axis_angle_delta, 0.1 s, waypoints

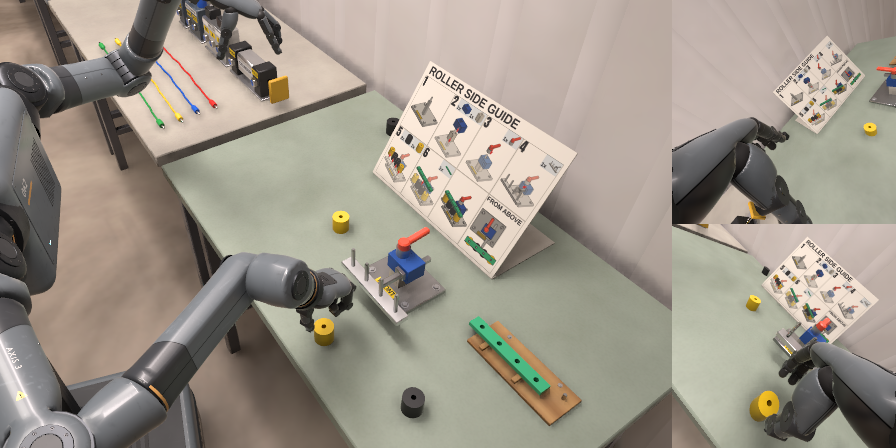R 553 -240 77, 0 0 -100, 87 49 0, 55, tips 17 11 124, 27 83 125, 6 82 125, -13 40 66. L 543 270 338, 0 0 -100, -100 0 0, 96, tips 17 13 122, 29 -106 123, 6 -107 125, -18 -107 121. Base. Camera 393 -832 892, 21 69 -70, 95 -30 0

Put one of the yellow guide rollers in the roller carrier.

right position: -0.2 0.1 -1.5; rotation: 0.06 -0.65 0.75 0.3; gripper: 5.4; thumb: 0.0 0.0 0.0; index: 0.0 0.0 0.0; middle: 0.0 0.0 0.0; ring: 0.0 0.0 0.0
left position: 0.0 0.0 0.0
base: 0.0 0.0 0.1
